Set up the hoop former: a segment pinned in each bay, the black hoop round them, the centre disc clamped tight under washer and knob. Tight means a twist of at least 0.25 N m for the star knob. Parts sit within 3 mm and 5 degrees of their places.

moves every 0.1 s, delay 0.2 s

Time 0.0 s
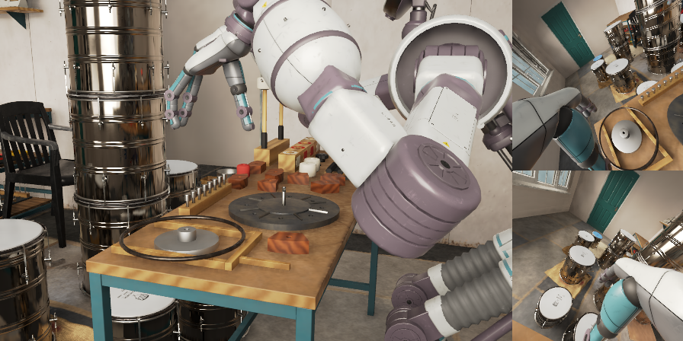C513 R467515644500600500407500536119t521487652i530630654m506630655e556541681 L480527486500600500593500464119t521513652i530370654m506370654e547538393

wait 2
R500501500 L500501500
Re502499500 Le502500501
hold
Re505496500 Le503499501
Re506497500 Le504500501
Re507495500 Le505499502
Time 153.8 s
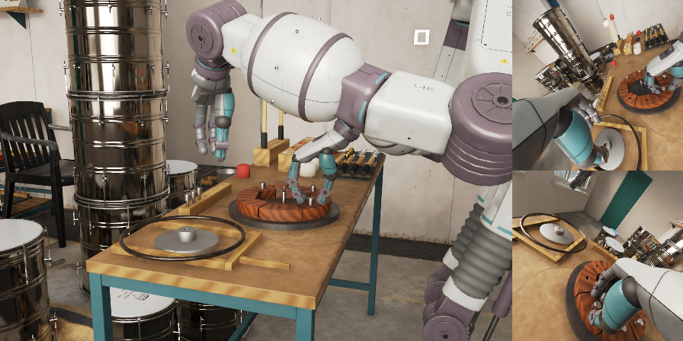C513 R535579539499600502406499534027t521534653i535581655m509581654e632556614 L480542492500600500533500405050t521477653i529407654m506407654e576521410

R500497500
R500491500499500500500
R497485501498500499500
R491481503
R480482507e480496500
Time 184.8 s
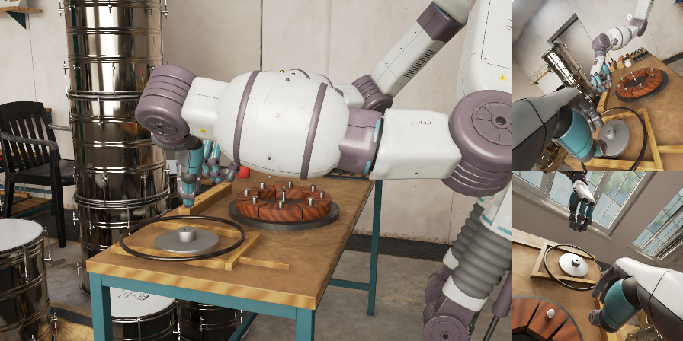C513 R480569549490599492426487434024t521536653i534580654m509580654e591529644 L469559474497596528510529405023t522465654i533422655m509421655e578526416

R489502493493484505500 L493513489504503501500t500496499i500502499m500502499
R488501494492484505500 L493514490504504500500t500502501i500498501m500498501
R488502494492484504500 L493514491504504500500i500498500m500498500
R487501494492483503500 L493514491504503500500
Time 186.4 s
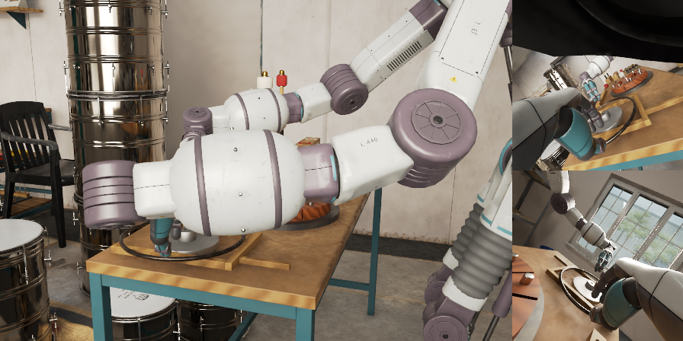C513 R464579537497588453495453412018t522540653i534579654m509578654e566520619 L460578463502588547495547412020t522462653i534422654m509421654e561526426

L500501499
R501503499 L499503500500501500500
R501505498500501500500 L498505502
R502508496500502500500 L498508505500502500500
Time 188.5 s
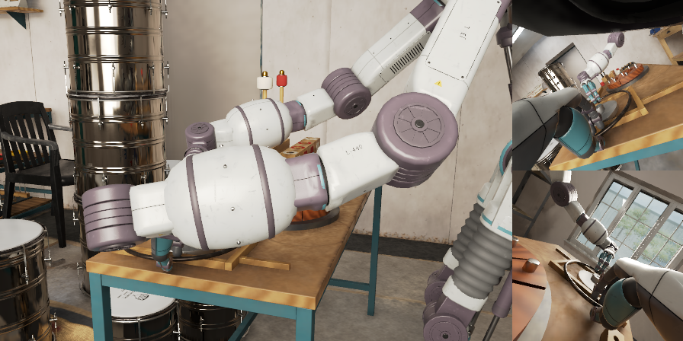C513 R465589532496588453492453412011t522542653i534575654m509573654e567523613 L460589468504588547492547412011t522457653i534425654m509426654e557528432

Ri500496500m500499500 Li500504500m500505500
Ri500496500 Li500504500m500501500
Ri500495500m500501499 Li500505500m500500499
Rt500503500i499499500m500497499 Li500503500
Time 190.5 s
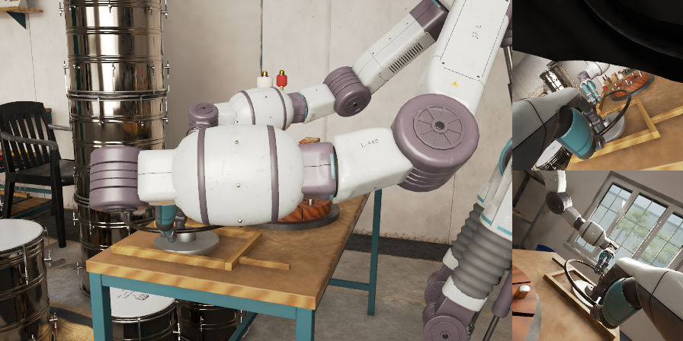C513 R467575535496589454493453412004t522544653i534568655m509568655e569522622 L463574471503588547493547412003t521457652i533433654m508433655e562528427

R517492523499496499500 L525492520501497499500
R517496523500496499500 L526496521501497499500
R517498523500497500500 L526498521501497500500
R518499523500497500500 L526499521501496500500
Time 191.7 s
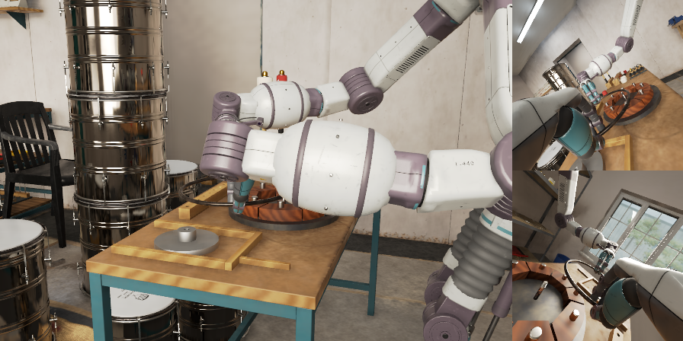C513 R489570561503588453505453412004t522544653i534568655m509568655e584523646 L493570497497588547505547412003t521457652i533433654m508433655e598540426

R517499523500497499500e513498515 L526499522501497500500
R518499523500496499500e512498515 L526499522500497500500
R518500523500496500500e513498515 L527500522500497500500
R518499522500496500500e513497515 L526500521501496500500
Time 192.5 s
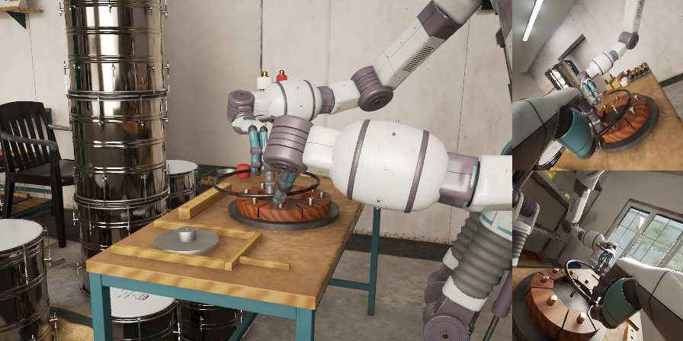C513 R504570579507588454514453413004t522544653i534568655m509568655e596522659 L514570515492588546514547413003t521457652i533433654m508433655e621544432

R516505521500496500500e511497510 L525505521500497500500
R513511517m498488493e508500506 L520511516500497499500
R508514511e505502502 L513514510
R504513505500499499500 L506513504501499500500
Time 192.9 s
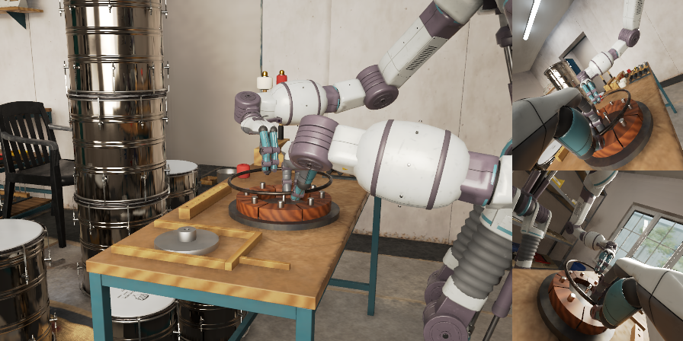C513 R511572587509588454518453413004t522544653i534568655m509568655e601521664 L524572524490589546517547413003t521457652i533433654m508433655e632544436

R501511502 L502511501
L501507500
hold
hold
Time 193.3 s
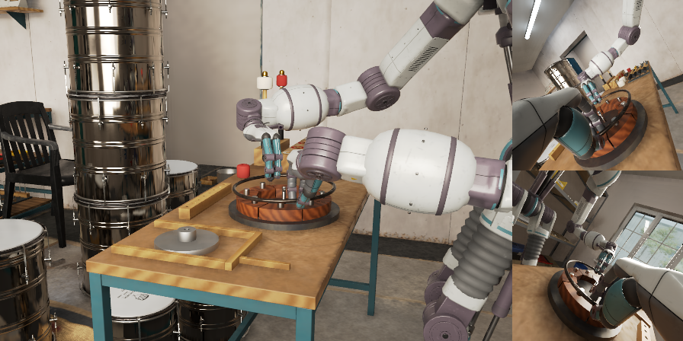C513 R513577589510588454518453414004t522544653i534568655m508568654e603522663 L526577526490588546519547414003t521457652i533433654m508433655e637545439

R500500501 Lt501479493m499512495
hold
R500501500500500501500 L500501499
R500502500500500502500 L501502500499500501500
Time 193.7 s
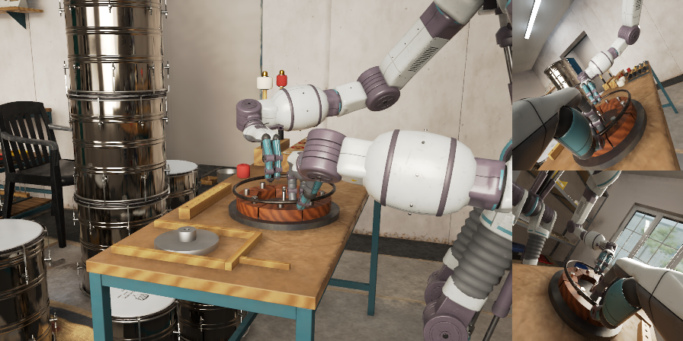C513 R513577589510588454518453414004t522544653i534568655m508568654e602522663 L526577526490588546519547414003t521457652i533433654m508433655e637545439

R500504500500500502500 L501504500499500502500
R501504500499500502500 L501504500
R501505500 L500505500500500501500
R501505500500500501500 L500504500500500501500
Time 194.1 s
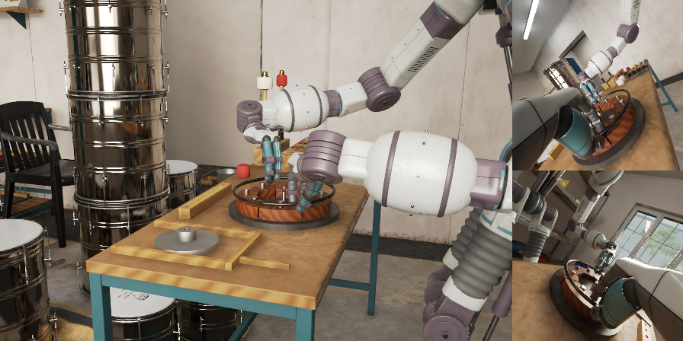C513 R512579589508588454520453414004t522544653i534568655m508568654e603523663 L526579526488588545518547413003t521457653i533433654m508433655e638545440

R500504500 L500504500
R500502499t501516495i498492497m500491496 L500502501t501484495i499508497m500509496
Rt500505499i499497499m500497499 Lt500494499i500503499m500503499
R501499498t500500499i500501500m500501500 L500500502t500500499i500499500m500499500
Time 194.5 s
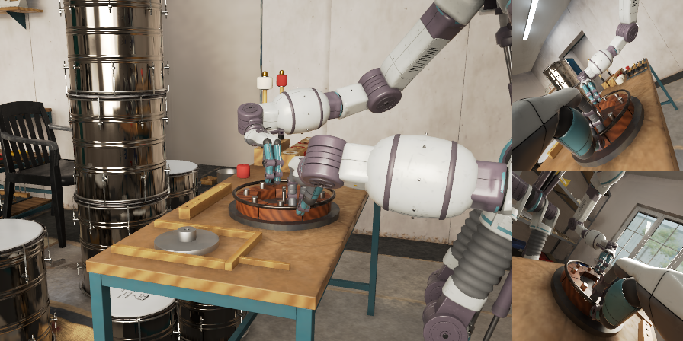C513 R513581589507588454520453414004t522544653i534568655m508567654e603523662 L526581526488588545517547413004t521457653i533433654m508434655e638545440

R501499497t500500499 L500500503t500500499
R501499497t500502500i501500500m499500500 L499499504t500498499i499500500m499500500
R501500497 L499500504i500499500m500499500
R501500496t501502499i500503500m500503500 L499500504t500498499i500497500m500497500
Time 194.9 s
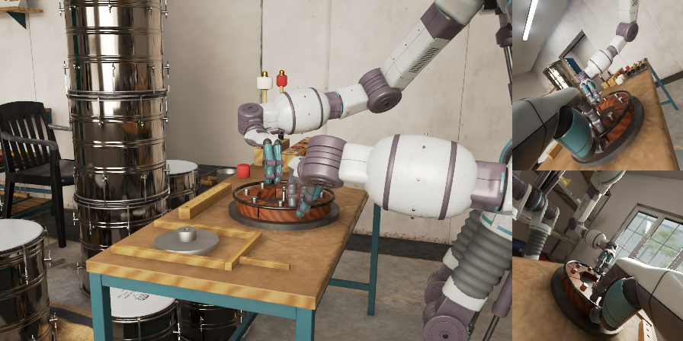C513 R513581588507588454520453414009t521539653i534568655m508568654e604524662 L526581527488588545517547413008t521462653i533433654m508434655e638545440

R501501495t501500498i500508500m500508500 L500501504t501501499i500492500m500492500
R501501495t501506498i500504500m501504500 L500501505t501497499i500495500m500493500
R501501496t501505498i500505500m501505500 L500501504t501498499i500494500m500492500
R501501496t501505499i500504500m501504500 L499500504t501496499i501496500
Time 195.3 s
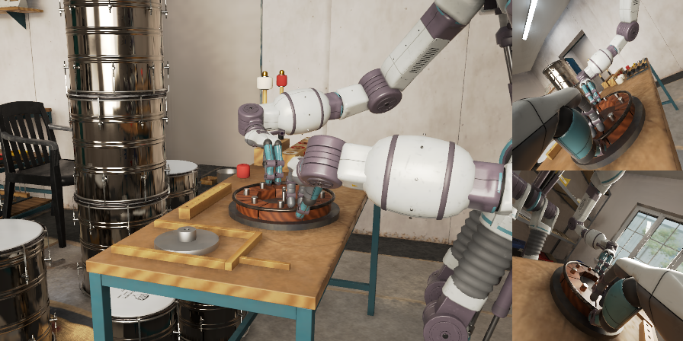C513 R513581587507588454520453414019t521534654i534573654m508573654e604524662 L526581528488588545517547413019t520467653i533428654m508429655e637546441

R501501495t501501498i500508500m500508500 L499501505t501499499i501493501m501493500
R501501495t501504498i500504500m500504500 L499501505t501496499i500496501m501496500
R501501495t501503498i500505500m500505500 L500501505t501497499i500494500m501494499
R501501495t500501499i500506500m501506500 L500501504t501499499i500493500m500493500
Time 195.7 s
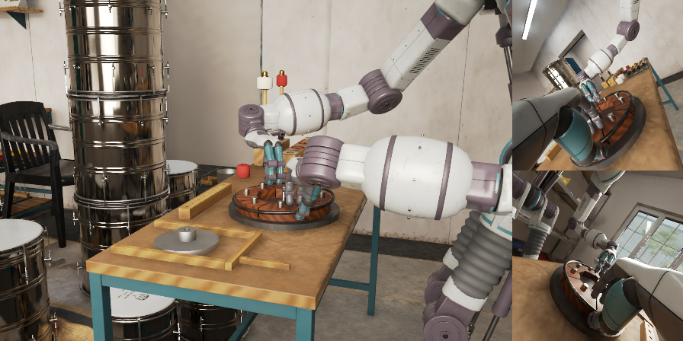C513 R513582586507588454520453414029t521530653i534579654m508579654e604524661 L526581529488588545517547413031t521473654i534421655m509421655e637546442

R501502496t500498499i500509500m501509500 L500502503t501502499i500490500m500490500
R501502497t500496499i500509500m500509500 L500502502t501503499i500491500m500492500
R500502498 L500502501
Rt501499500
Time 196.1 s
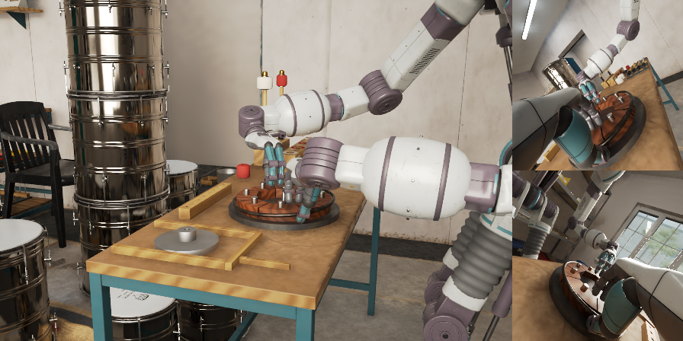C513 R513582585507588454520453414043t521524653i534587655m509587654e604525661 L526582530488588545517547413046t522478653i534412655m509412655e637547442

hold
R500501500t500500501m500501500
hold
Lt500501500
Rt500499501 Lt500501501
hold
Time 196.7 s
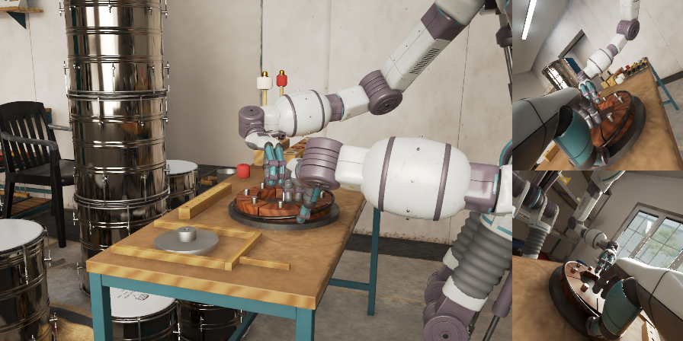C513 R513582585507588454520454414049t522522653i534591655m509592654e604525661 L526582531488588545517547413050t521479652i534408655m509409654e637547442

R500502500 L500501500
R500502501
L500502499
R500502501
L500501499t501502501
R500501501t500497500 L500501499t501503501
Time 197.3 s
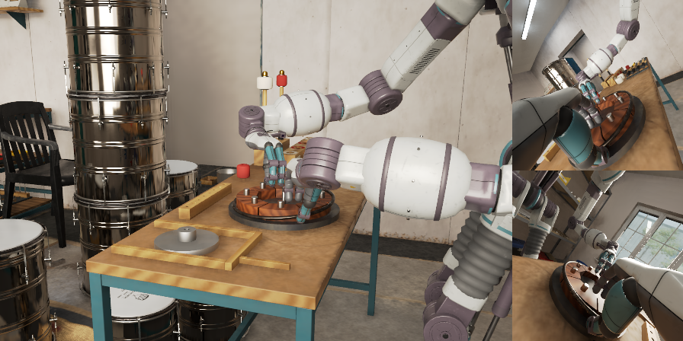C513 R513582585507588454520454414048t521523653i534591655m509592654e604525661 L526582530488588545517547413049t521478653i534408655m509409654e637546442

R500501502 L501501499
Rt500496501 L501502498t500504500
R500501503
R499502503 L500502498
R499502503t500495500 L500501497t500505500
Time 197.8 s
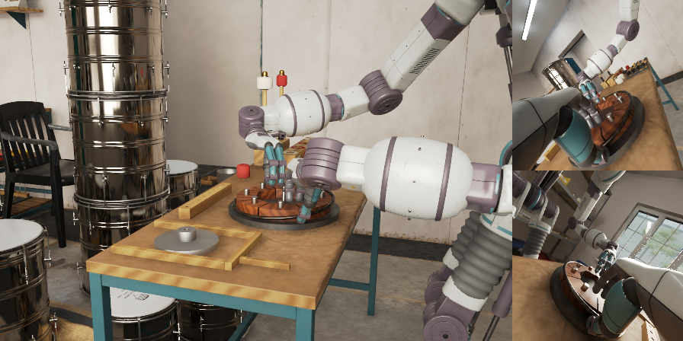C513 R513582585507588454520453414048t521523653i534591655m509592654e604525661 L526582530488588545517547413048t522477653i534408655m509409654e637546442

R499502503 L501501497
R499501503t499494500 L501501497
R499501503t499493500 Lt500498500
Rt500496500 Lt500496500
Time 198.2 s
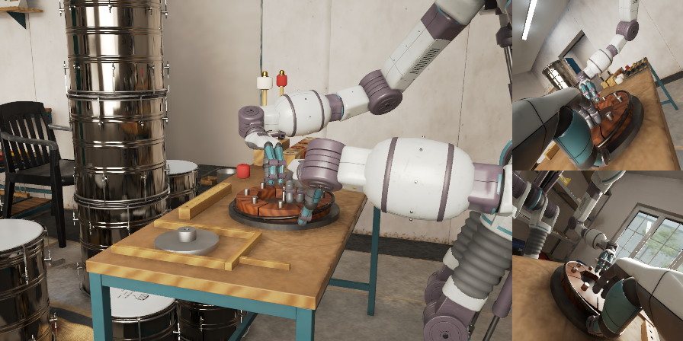C513 R513582586507588454520453414047t522524653i534591655m509592654e604525661 L526583529488588545517547413052t521481653i534408655m509409654e637546441

Rt500503500 Lt500495500
Rt501505500 Lt500496500
Rt500505500 L500500500
R500496500 L500496500
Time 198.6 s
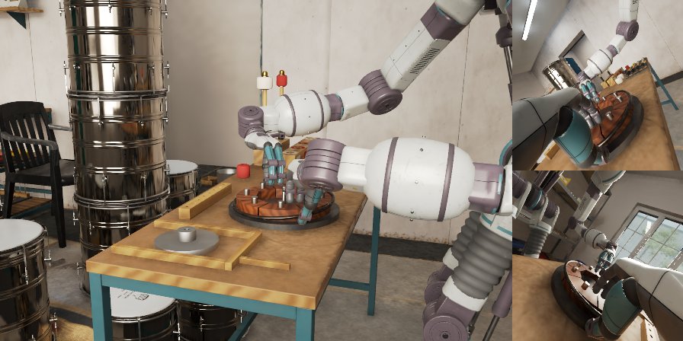C513 R513583587507588454520453414051t521520653i534591655m509592654e604525661 L526582529488588545517547413049t522478653i534408655m509409654e638546441

R500491500t500502500 L500490500
R500483500e501493508 L500482500e499500499
R502479499e502492510 L498478499499500500500t500502500i500498500m500498500
R508476495500501499500 L490476496497499499500m500497500
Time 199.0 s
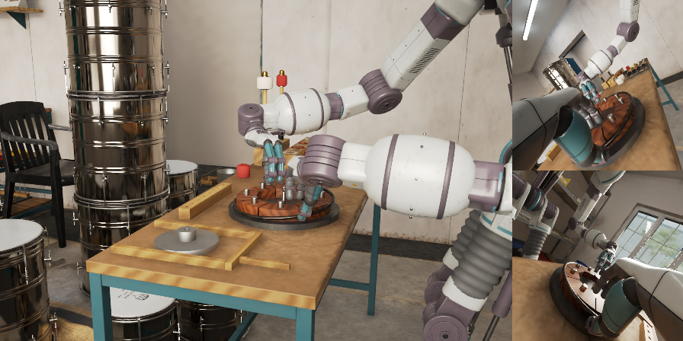C513 R513580587507588454520453414048t521524653i534591655m509592654e604524661 L526580528488588545517547413047t522476653i534408655m509409654e637546441

R516479489500503498500 L480479491495498498500m500498500
R521484484500504498500 L473484488494498496500t500503500i500497500m500496500
R524489482499504498500 L470488487494498496500t500501500i500498500m500499500
R526494482499504499500 L468493487493497497500t500503500i500497500m500497500
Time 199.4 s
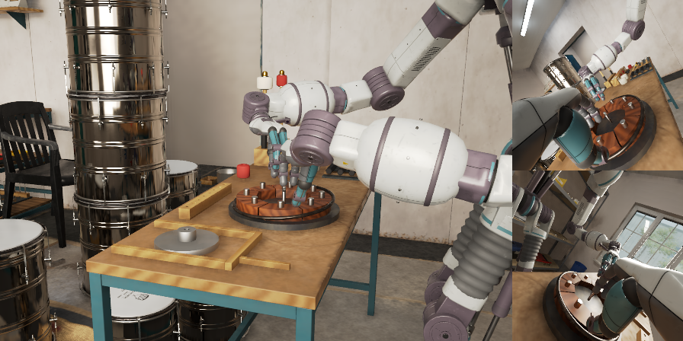C513 R517571584507589454517454413047t521524653i534591655m509592654e607522666 L521571526488591541520542412051t522478653i534406655m509406654e632545438

R527498481499504499500e523504507 L468496486492497498500e467500495
R527500481499504500500 L469498486492497498500
R526501480499504500500 L469499486493496498500
R527502480500504500500 L468501486493496498500
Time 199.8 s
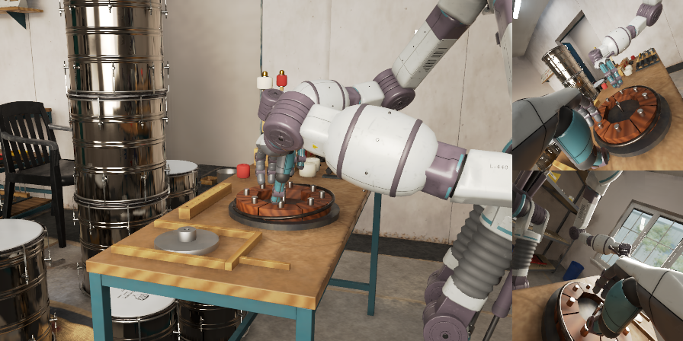C513 R528569576506589454511454412047t521524653i534591655m509592654e616524669 L508568520491595531525532409057t521481653i534403655m509403655e617545435

R527501480500504500500 L468501486492496498500
R527501481499504500500 L468500486492496498500
R526501481499504500500 L469501486492496498500e470497500
R523503484499504500500 L469501486493496498500
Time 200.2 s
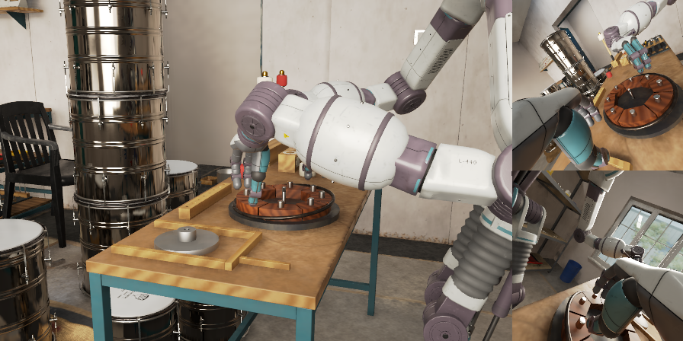C513 R537569569503589454507454411047t521524653i534591655m509592654e626525671 L496568515493597522530523407058t521481653i534403655m509403655e604544433

R519506487e514501502 L469502486493496498500
R513508491499502500500 L468502485493497498500
R508508494 L468503486494497498500
R505508497 L469506486495497498500
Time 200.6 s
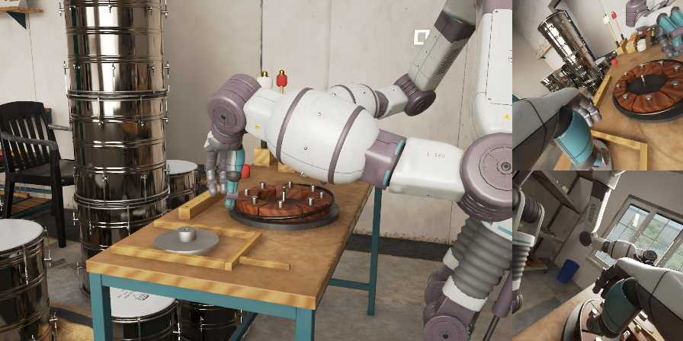C513 R547571561501588453502453412047t521524653i534591655m509592654e634527671 L482569507496599510536511408058t521481653i534403655m509403655e591542433

R501506499500500500500 L471508487495498498500
R500505500 L476511490496499499500
R501504500 L481513492497499499500
R502503500 L487513493498499500500
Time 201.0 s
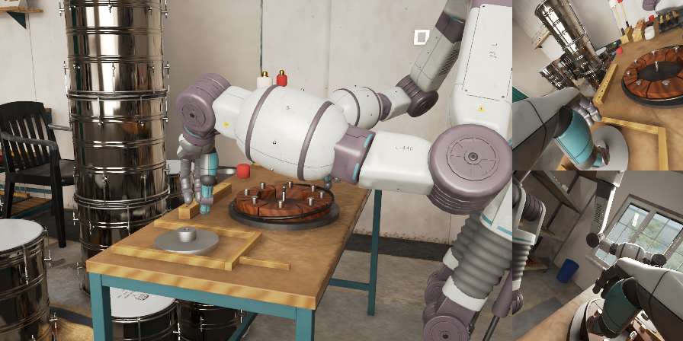C513 R549574560500588453501453412047t521524653i534591655m509592654e636528671 L470572502499600503539503408058t521481653i534403655m509403655e579539433

R502504500 L491510495498499500500
L495505498
Rt500497500
hold
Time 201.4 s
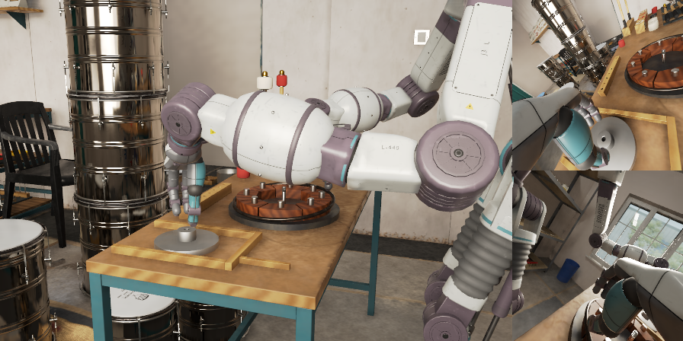C513 R549575560500588453501453412045t521526653i534591655m509592654e636528671 L465577499500600500541500409058t521481653i534403655m509403655e575538434

hold
R500499500t500495501
R500495501t501495501
R497493505t501495501
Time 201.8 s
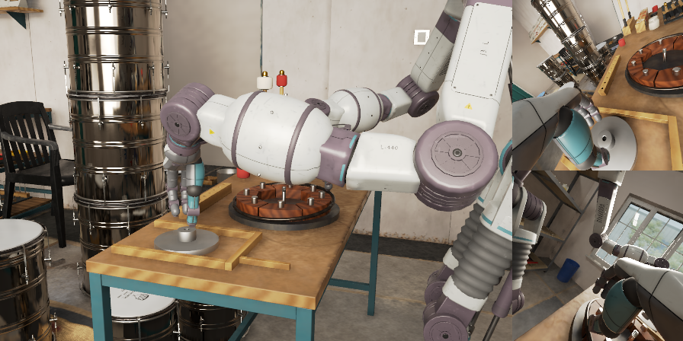C513 R549575560500588453501453412045t521527653i534591655m509592654e637528671 L464577499500600500541500409058t521481653i534403655m509403655e574538434

R493493511t501498500
R489496518t500501500
R486499522t500502500
R486502521
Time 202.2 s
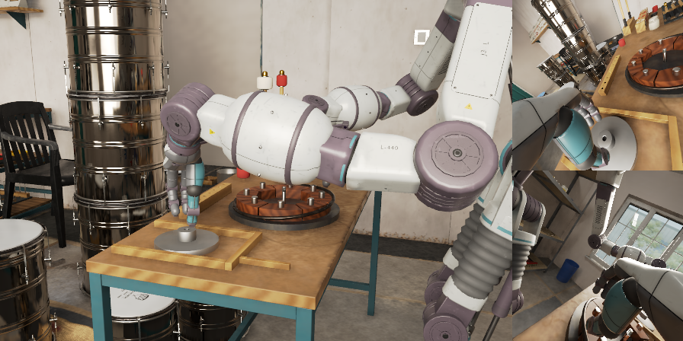C513 R548572563500588453501453412049t522522654i534591655m509592654e636527672 L464577499500600500541500409058t521481653i534403655m509403655e574538434

R488503516
R493505509
R497505503
R500505501
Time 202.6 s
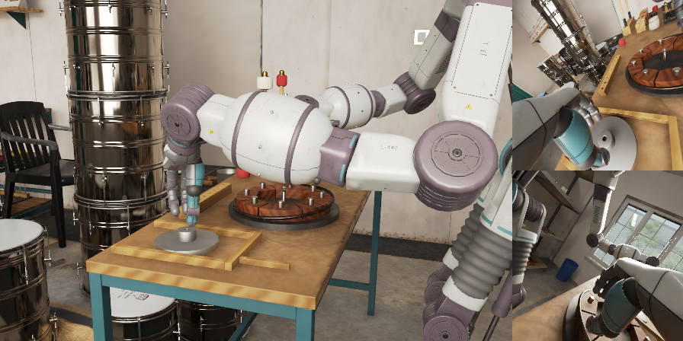C513 R543573571500588453501453412047t522524654i534591655m509592654e635525673 L464577499500600500541500409058t521481653i534403655m509403655e574538434

R501504501
R502504501
R502504501
R502505501t500497500
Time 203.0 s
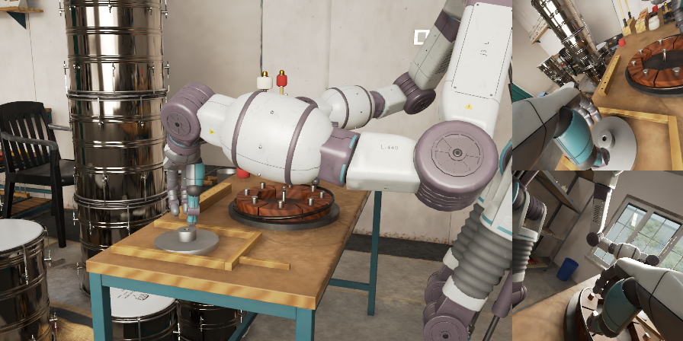C513 R542574572500588453501453412045t522526653i534591655m509592654e634526673 L464577499500600500541500409058t521481653i534403655m509403655e574538434

R503505501
R503505501t501495500
R503505500t501493501
Rt502492501
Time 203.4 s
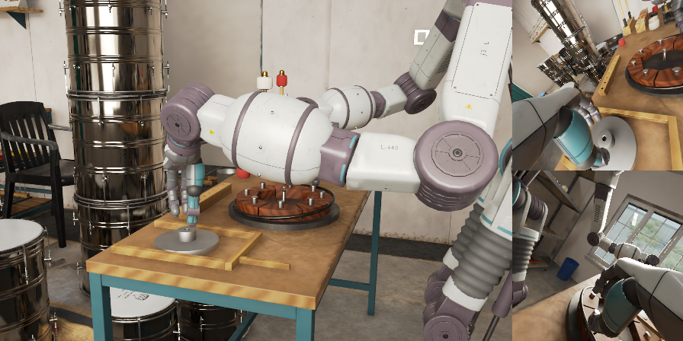C513 R543575572500588453501453412042t520529652i534591655m509592654e635525673 L464577499500600500541500409058t521481653i534403655m509403655e574538434

Rt502491502
R501504500t503490502
Rt503489502
Rt504488502
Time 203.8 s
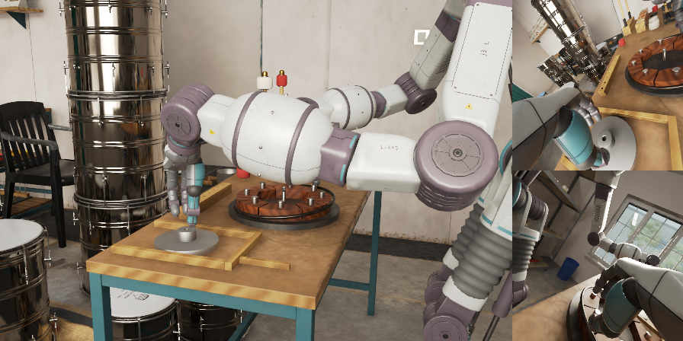C513 R543575572500589454501454411043t520529652i534591655m509592654e635525673 L464577499500600500541500409058t521481653i534403655m509403655e574538434

hold
Rt503487501
R502505499t503487501
Rt503486501
R503505498t504486501
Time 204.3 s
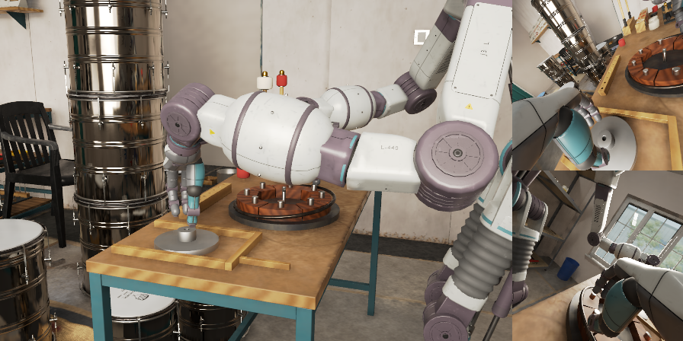C513 R543575572500589454501454411044t521528653i534591655m509592654e635525673 L464577499500600500541500409058t521481653i534403655m509403655e574538434

R504506497t504486502
R505506496
R506506495t505487502
R507507494t506488501
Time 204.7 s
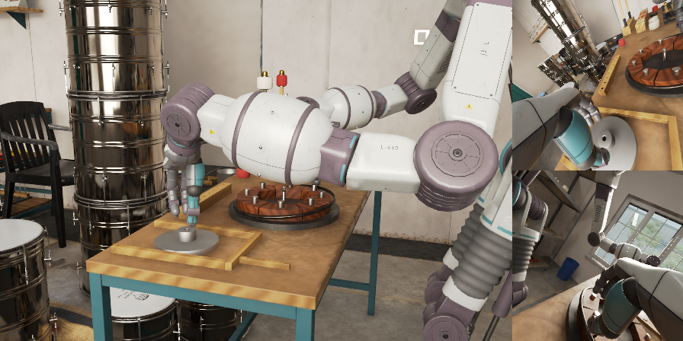C513 R544574572500589454502454411047t520525653i534591655m509592654e636525673 L464577499500600500541500409058t521481653i534403655m509403655e574538434

R507508494t507489501
R507509493t509490501
R508509492t511492501
R508509492t512493501
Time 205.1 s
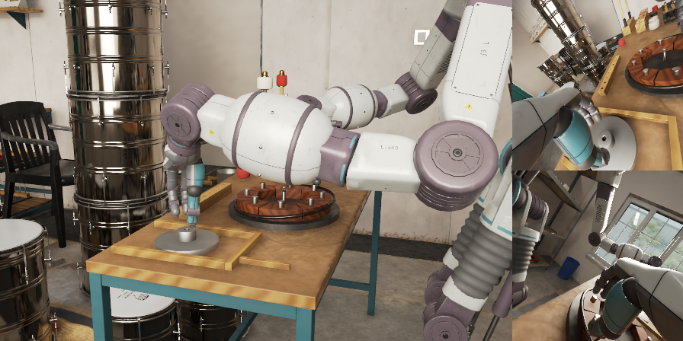C513 R545574570499589455502455411051t517521653i534591655m509592654e636525673 L464577499500600500541500409058t521481653i534403655m509403655e574538434

R508509493t513493501
R507507496t514493501
R507506496t515494501
R507506497t516494501
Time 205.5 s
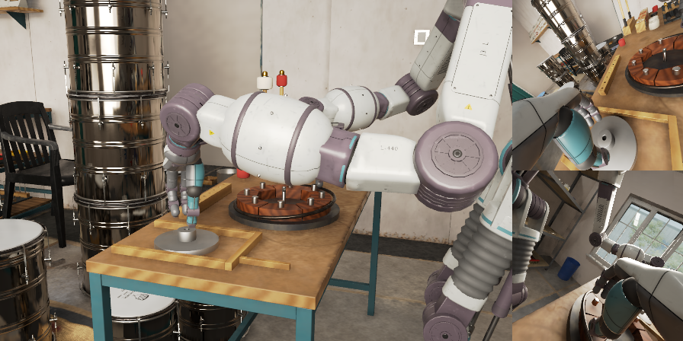C513 R546575567499589454503454411049t516522653i534591655m509592654e636526672 L464577499500600500541500409058t521481653i534403655m509403655e574538434

R503503497t503500500
Rt493506499
R500500499t491507499
hold
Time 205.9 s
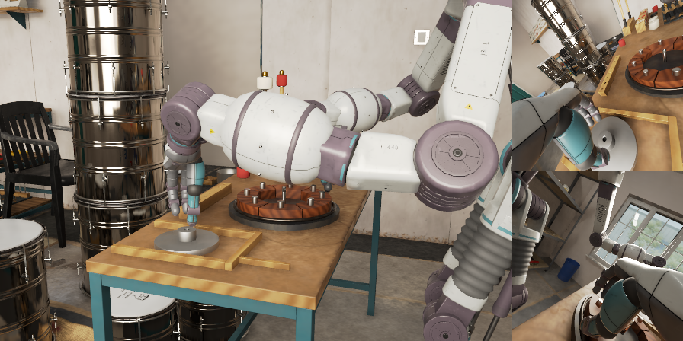C513 R548576566500588453501453412054t530518654i534591655m509592654e638527672 L464576499500600500541500409058t521481653i534403655m509403655e574538434

Rt497503500
hold
R501495500e497495504 L501502500
R501487500501500500500e497492508 L500504500
R502477504503500500500 L500505500
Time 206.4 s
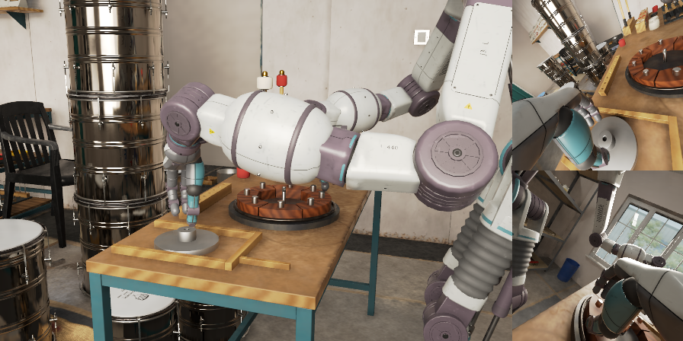C513 R548576566500588453501453412047t522524653i534591655m509592654e638527671 L464576499500600500541500409058t521481653i534403655m509403655e574538434

R504470509505500500500t499499500i500502500m500501500 L501507500
R505469522506501500500t500498500m500502500 L501508500
R507474535506502500500m500501500 L501510500
R507480544506503499500t500496500i500504500m500504500 L501510500e503504505
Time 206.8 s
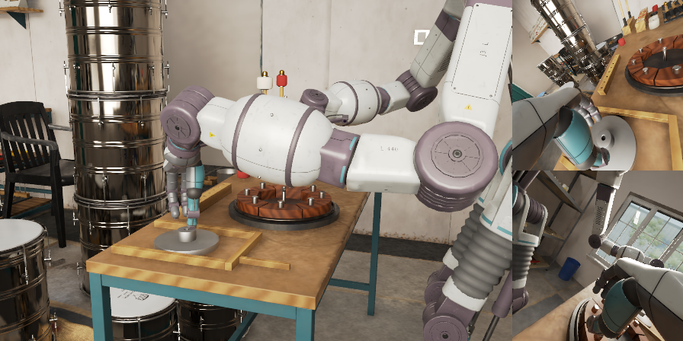C513 R549568568500590457501457410047t522524653i534592655m509592654e637522676 L464578499500600500541500409058t521481653i534403655m509403655e575539435

R507484547506503499500t500499500i500501500m500501500 L500510500
R506489549506503499500t500496500i500504500m500504500 L500510500
R506493549505504499500t500499500i499500500m501500500 L500510500
R505495549505505499500t500496500i500504500m500504500 L500509500
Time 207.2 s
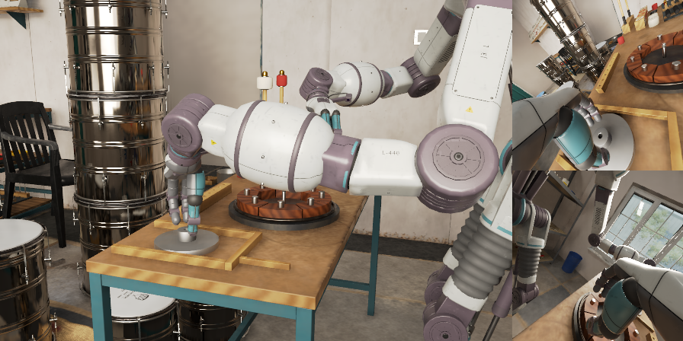C513 R551558585499594465497465406053t521521653i534595655m509595654e643511687 L464582499500600500541500409058t521481653i534403655m509403655e576540436

R506497549506505499500t500499500i500501500m500501500e522470518 L500507500
R505497550506505500500t500496500i500504500m500504500e520469517 L500505500
R505497550506506499500t500499500i500501500m500501500 L500504500t500498500i500501500m500501500
R504499549505506499500t500496500i500504500m500503500 L500504500t500494500i500505500m500505500
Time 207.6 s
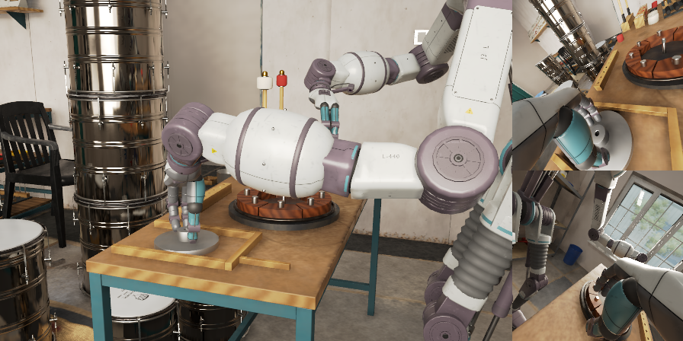C513 R554556605498596473491473404059t521519653i534598655m509598654e653500694 L464586499500600500541500409058t521481653i534403655m509403655e576540437

R503498549505506499500t500499500i500501500m499500500 Lt500493500i500506500m500506500
R503499549505507499500t500496500i500503500m500503500 Lt500491500i500508500m500508500
R502499550505507499500t500499500i499500500m500501500 Lt500490500i500509500m500509500
R503499550505507499500t500496500i500503500m500504500 Lt500490500i500511500m500511500
